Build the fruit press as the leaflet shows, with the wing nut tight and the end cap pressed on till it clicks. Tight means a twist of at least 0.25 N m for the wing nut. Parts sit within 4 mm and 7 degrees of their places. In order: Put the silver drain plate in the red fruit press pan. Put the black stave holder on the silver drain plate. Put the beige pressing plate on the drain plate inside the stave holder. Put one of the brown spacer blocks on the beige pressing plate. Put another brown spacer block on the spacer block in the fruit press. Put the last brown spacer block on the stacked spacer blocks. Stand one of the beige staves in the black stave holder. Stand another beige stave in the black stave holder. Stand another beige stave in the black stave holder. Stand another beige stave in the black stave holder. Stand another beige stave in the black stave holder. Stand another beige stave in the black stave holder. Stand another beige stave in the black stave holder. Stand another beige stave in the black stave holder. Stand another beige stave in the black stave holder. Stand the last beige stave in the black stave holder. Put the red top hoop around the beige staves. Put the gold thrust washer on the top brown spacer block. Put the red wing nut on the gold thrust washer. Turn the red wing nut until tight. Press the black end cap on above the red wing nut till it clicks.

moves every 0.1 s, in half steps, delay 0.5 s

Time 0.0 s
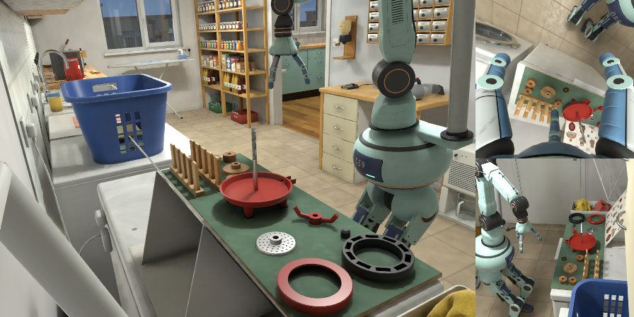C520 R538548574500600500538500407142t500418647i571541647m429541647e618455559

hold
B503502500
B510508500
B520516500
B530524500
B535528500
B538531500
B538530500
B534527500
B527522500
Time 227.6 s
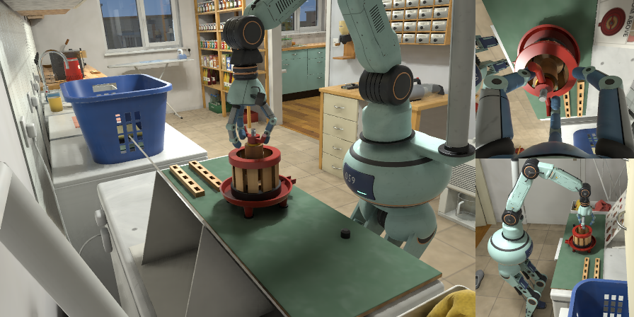C520 R503567469500600501402500522064t500458647i534520646m468521646e570466510

hold
Rt500505499m487494500
Rt500506499
R503500501498500501500t500500499i504502500m482497500
R506500500500478500500t500499500m482498500
R508494499500462500500i504502500m482499500
R505468502498476501500t500498500m485501499
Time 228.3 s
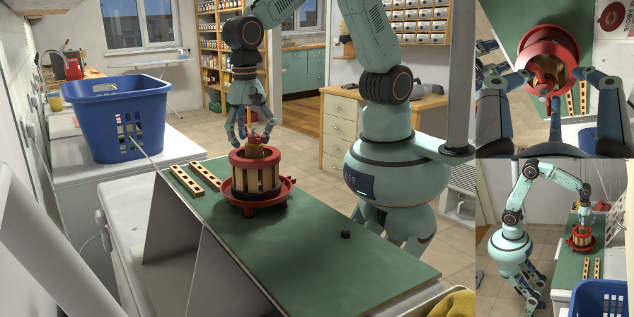C520 R503567469500600501403500525064t500458647i535520646m468521646e570466510

R506438500t500497500m490499499
R519416488m495498499
R538418470502502499500m504502500
R563472447502506499500m511503500
R581532432499508498500m512503500
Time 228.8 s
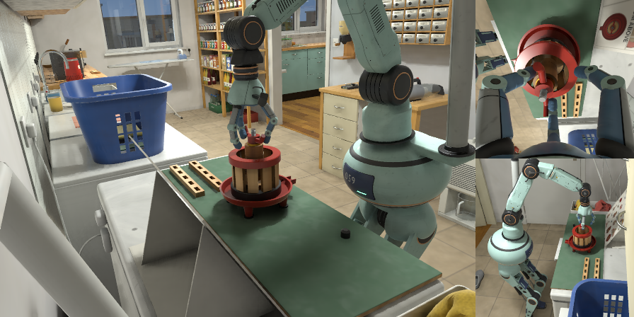C520 R503567469500600501401500514071t500458646i537522646m459519647e571466509

R587560427499510498500m509502500
R586566430500510500500
R586570430498510501500
R586572428497510499500
R584574430497510499500
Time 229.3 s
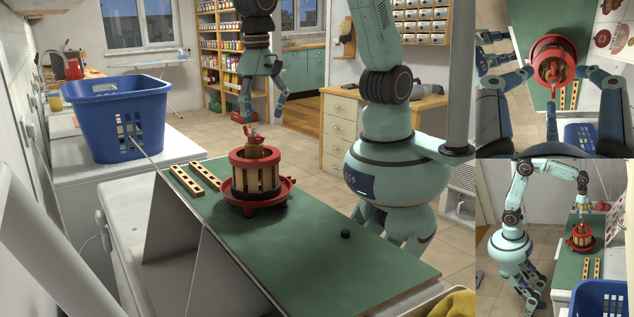C520 R512550463499600501400499509079t500455646i539522646m452521646e579462512

R579578433497510499500
R571590440499510498500
R556598452499510498500
R538598472497508499500
R521590488
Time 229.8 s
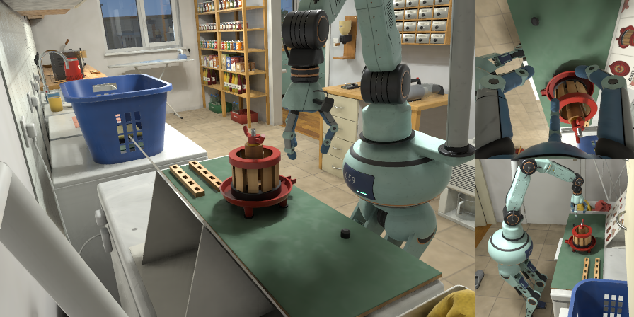C520 R536568443499600501402499518074t500455646i539522646m461523646e581464504

R507568497
R502548499
R500524500
hold
hold
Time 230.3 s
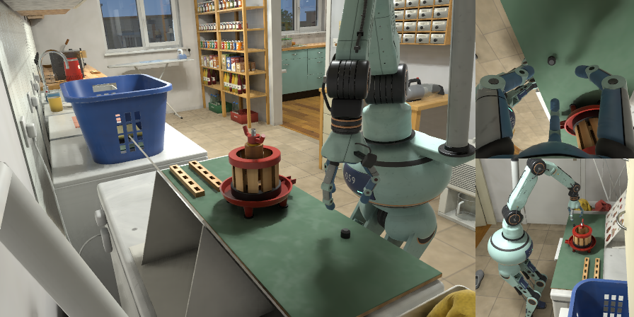C520 R553593429500600501404500527074t500455646i539522646m461523646e579472487

hold
hold
R501516497
R505530496
R505532496
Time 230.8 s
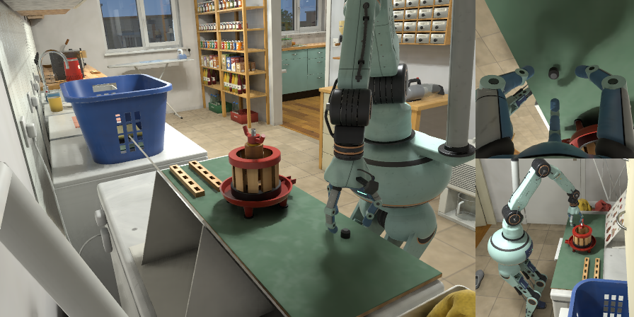C520 R554604428500600500404500527074t500455646i539522646m461523646e577476482

R502526499
R500516500
hold
hold
hold
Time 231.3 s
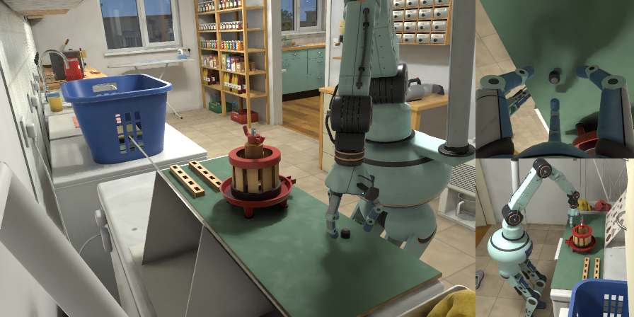C520 R554607428500600500404500527074t500455646i539522646m461523646e576478480

Rt500505500i496498500m504497500
hold
Rt500505500i496498500m504497500
Rt500505500i496498500m504498500
Rt500505500i496498500m504498500
Rt500505500i496497500m504498500
Rt500505500i496497500m504498500
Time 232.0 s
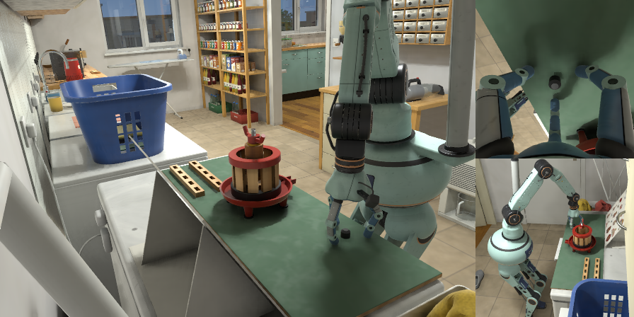C520 R555611428500600500404500527073t500456646i538522646m462523646e575480478

Rt500505500i496497500m504498500
Rt500505500i496498500m504498500
Rt500505500i496498500m504498500
Rt500504500i496498500m504498500
Rt500504500i496498500m504498500
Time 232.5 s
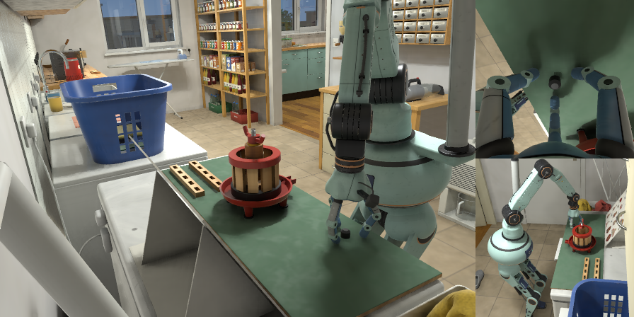C520 R555611428500600500404500527058t500464646i532519646m468519646e575480478

Rt500504500i496498500m504498500
Rt500504500i496498500m504498500
Rt500504500i496498500m504497500
Rt500504500i496498500m504497500
Rt500504500i496498500m504497500
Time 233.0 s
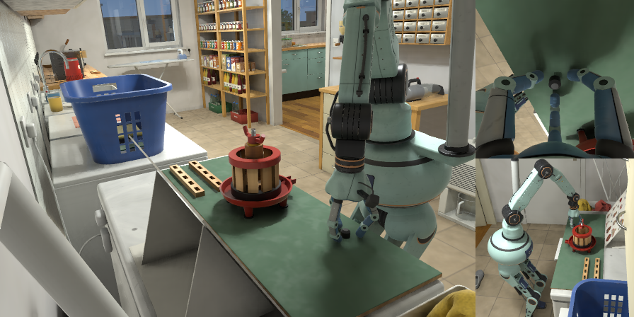C520 R555611428500600500404500527044t500472646i527515646m473516646e575480478

Rt500504500i496498500m504498500
Rt500504500i496497500m504498500
Rt500504500i496497500m504498500
Rt500504500i496497500m504498500
Rt500504500i496498500m504498500
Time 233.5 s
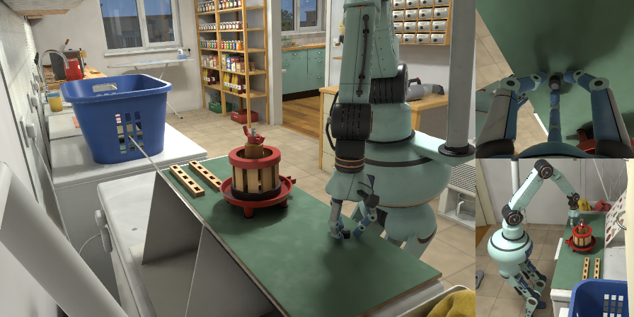C520 R555611428500600500404500527031t500478646i521512646m479512646e575480478

Rt500501500i499500500m501499500
Rt500506497i491495495m508495495
Rt500512493i483490490m516490490
Rt500517491i479488486m521488486
Rm520489488
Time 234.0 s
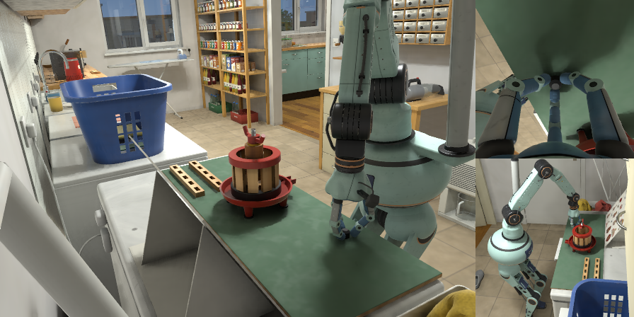C520 R555611428500600500404500527019t500484647i516509647m484509647e575480478

Rt500515492
hold
hold
R498472501
R494442502
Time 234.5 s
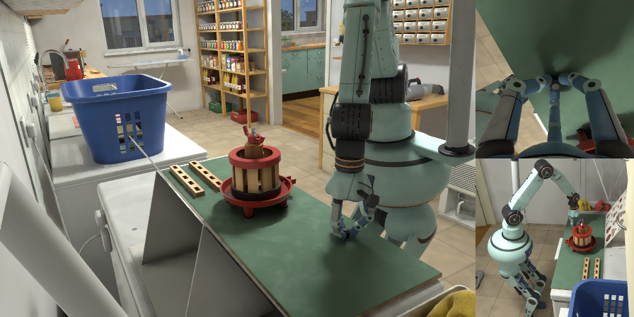C520 R555611428500600500404500527015t500486646i514507646m486508646e575480478

R487416510
R475400523
R458400540
R446412553
R436424562
R428430569
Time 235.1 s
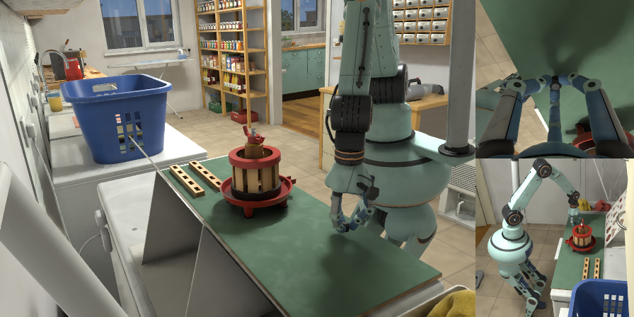C520 R554605428500600500404500527015t500486646i514507646m486508646e577477481

R425434572
R423432571
R423432571
R425434572
R429434571
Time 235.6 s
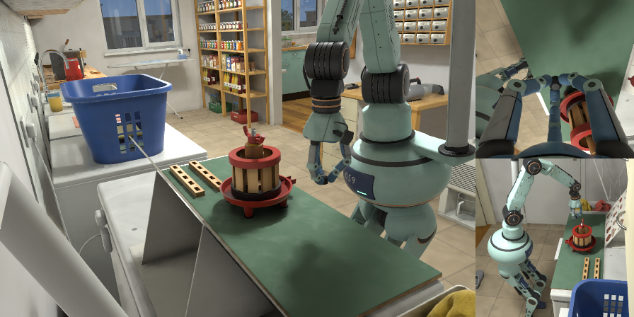C520 R542579439500600499404500527015t500486646i514507646m486508646e580466499

R429436571
R438462561i479490487
R450490548
R470514527
R488526509
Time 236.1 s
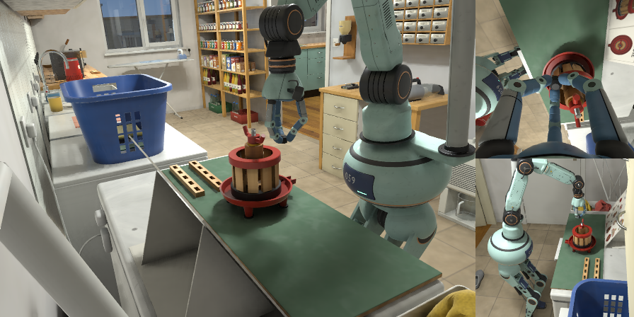C520 R522561459500600499404501527015t500486646i514507646m486508646e581461511

R498520501
hold
hold
hold
hold
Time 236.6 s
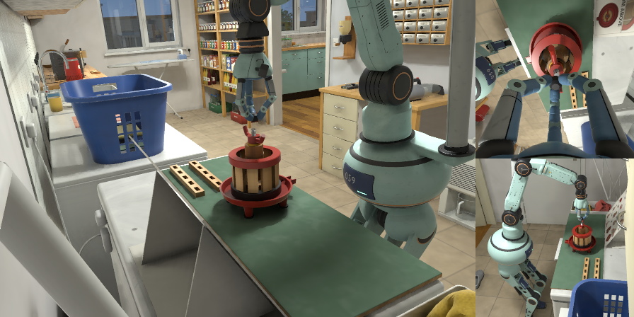C520 R507553473500600499404501527015t500486646i514508646m486508646e578462515

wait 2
R500504500502500499500t500520488i473487481m526486482
R500508500503500497500t500521487i472486480m527485481
R499510498502500495500i471486479
R499512498m527485480
R500512500
R500512500
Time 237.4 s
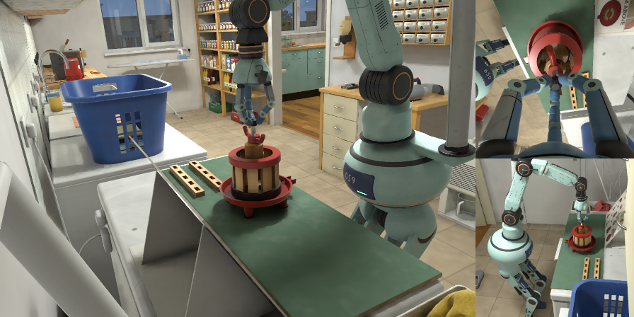C520 R507556474500600500404500527015t500486646i514508646m486508646e577462514

R500512500
R498512501
R498512501
R498510501
R498512501
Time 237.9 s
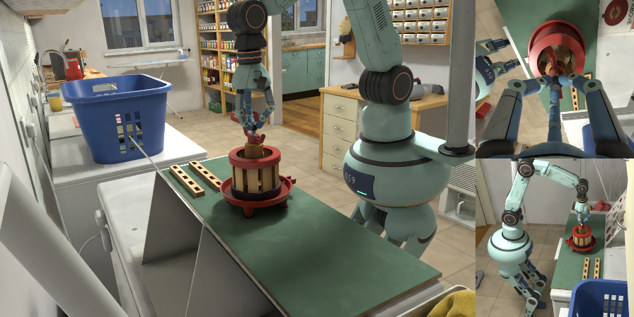C520 R507559473502600501404502527014t500487645i514508646m486508645e575463513

R498514501
R498516501
Ri472486481m528486482
Ri473484481m527485481
R498514501
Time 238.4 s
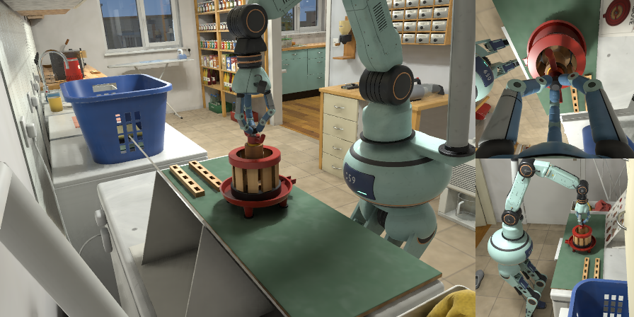C520 R507561473502600501404502527014t500487645i513508645m486508645e574464512

hold
hold
R498508501t500512494i484491491m516491491
R498506501t500501500i498499500m502499500
R498506501t500498500i501501500m499501500
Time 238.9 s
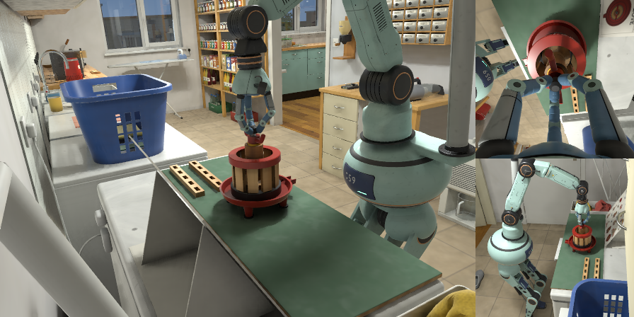C520 R507561473502600501404502527013t500487645i513507645m486507645e574464512

R498502501t500497500i503502500m497502500
R500478500t500490500i508505500m492505500
R503452501t500479500i521513500m479513500
R516430509t500477501i518511501m483511501
R532424515t500485501i512508501m489507501
R546436523
R551454527
R545468521
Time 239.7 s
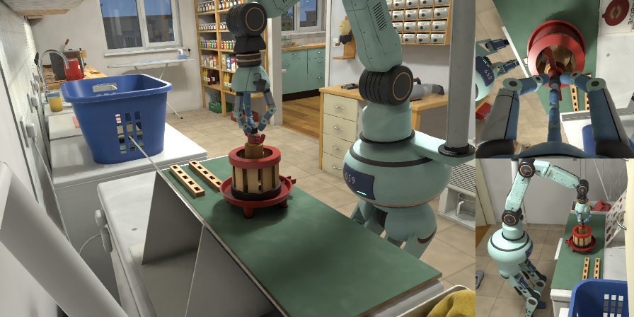C520 R507558473502600501404502527028t500479646i519510645m480511645e575464513

R531482514
R517492506
hold
hold
hold
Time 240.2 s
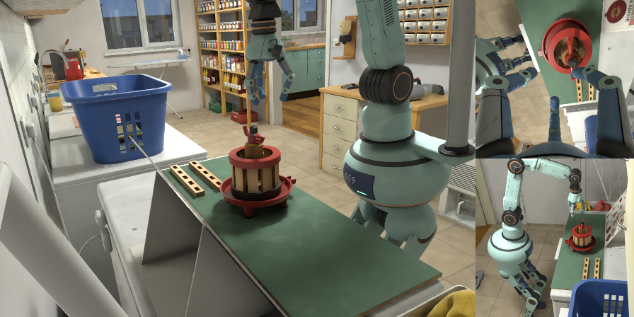C520 R517542479502600501404501527063t500460647i534520647m466520647e587458520

hold
hold
hold
hold
hold
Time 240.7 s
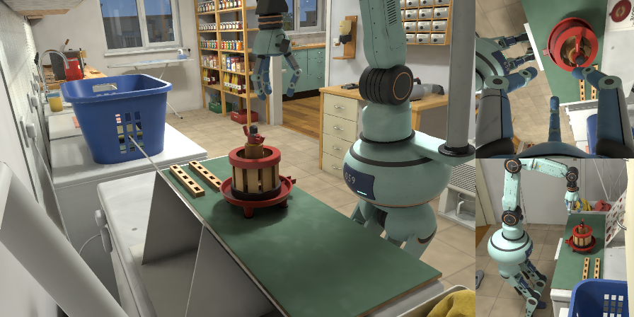C520 R520540480502600501404502527063t500460647i534520647m466520647e591457522

hold
hold
hold
hold
hold
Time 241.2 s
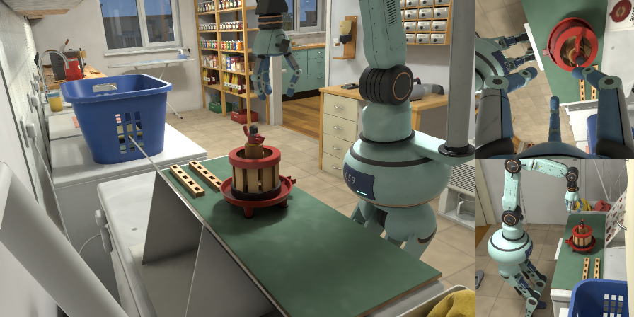C520 R520540480502600501404502527063t500460647i534520647m466520647e591457522

hold
